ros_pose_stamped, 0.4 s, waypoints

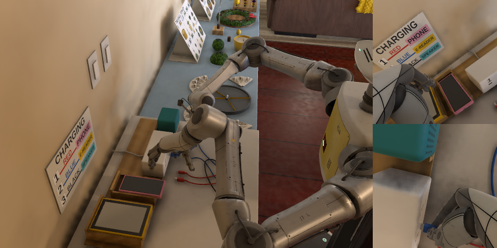R 659 -64 857, 39 90 -19, -13 -15 -98, 0, tips 19 51 132, 16 70 136, 7 49 67, -11 46 61. L 625 153 1016, -3 -3 -100, -100 3 3, 104, tips 9 10 133, 25 -112 135, 7 -113 135, -11 -113 131. Base. Camera 461 921 1805, 12 -77 -63, -98 -17 2
right_pose: {position: {x: 0.6593, y: -0.0642, z: 0.8572}, orientation: {x: -0.752, y: 0.177, z: -0.112, w: 0.625}}
right_gripper: {position: 0.0000}
right_thumb: {thumb_x: 0.0188, thumb_y: 0.0511, thumb_z: 0.1319}
right_index: {index_x: 0.0163, index_y: 0.0699, index_z: 0.1356}
right_middle: {middle_x: 0.0072, middle_y: 0.0491, middle_z: 0.0673}
right_ring: {ring_x: -0.0108, ring_y: 0.0465, ring_z: 0.0605}
left_pose: {position: {x: 0.6246, y: 0.1534, z: 1.0158}, orientation: {x: 0.698, y: -0.716, z: -0.001, w: 0.019}}
left_gripper: {position: 0.1037}
left_thumb: {thumb_x: 0.0088, thumb_y: 0.0099, thumb_z: 0.1331}
left_index: {index_x: 0.0249, index_y: -0.1125, index_z: 0.1348}
left_middle: {middle_x: 0.0065, middle_y: -0.1126, middle_z: 0.1353}
left_ring: {ring_x: -0.0113, ring_y: -0.1132, ring_z: 0.1313}
base: {forward: 0.0000, left: 0.0000, turn_left: 0.000}

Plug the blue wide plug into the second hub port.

right_pose: {position: {x: 0.6625, y: -0.0636, z: 0.8559}, orientation: {x: -0.753, y: 0.174, z: -0.122, w: 0.623}}
right_thumb: {thumb_x: 0.0318, thumb_y: 0.0801, thumb_z: 0.1139}
right_index: {index_x: 0.0227, index_y: 0.0380, index_z: 0.1217}
right_middle: {middle_x: 0.0072, middle_y: 0.0492, middle_z: 0.0673}
left_pose: {position: {x: 0.6254, y: 0.1534, z: 1.0151}, orientation: {x: 0.698, y: -0.716, z: -0.001, w: 0.019}}
base: {forward: 0.0001, left: 0.0000, turn_left: 0.000}
